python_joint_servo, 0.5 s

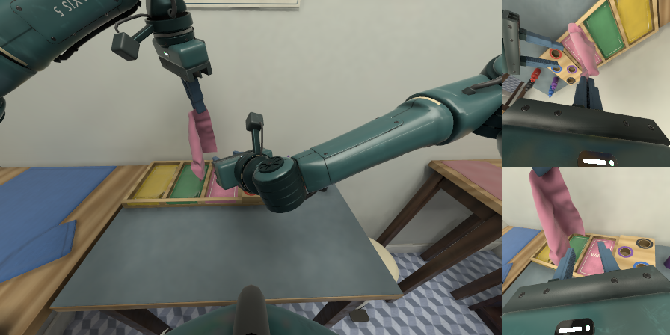R joints 114 20 -110 128 -155 66 106, 456 59 167, 81 47 -34, 50 -87 0, 43. L joints 113 28 -76 84 -81 106 -169, 497 118 280, 23 -7 -97, 72 68 13, 2. Torso joints 254. Base. Head 0 37. Camera 116 0 396, 80 0 -60, 0 -100 0
right.servo_j([1.995, 0.348, -1.911, 2.232, -2.697, 1.153, 1.849])
right.gripper.move(0.043)
left.servo_j([1.974, 0.495, -1.329, 1.459, -1.418, 1.847, -2.949])
left.gripper.move(0.002)
torso.move(0.254)
base.move(0.000, 0.000, 0.000)
head.move(0.000, 0.649)

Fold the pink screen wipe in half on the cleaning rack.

right.servo_j([2.031, 0.425, -1.956, 2.107, -2.624, 0.756, 1.659])
right.gripper.move(0.038)
left.servo_j([1.971, 0.497, -1.329, 1.462, -1.419, 1.845, -2.949])
left.gripper.move(0.001)
torso.move(0.256)
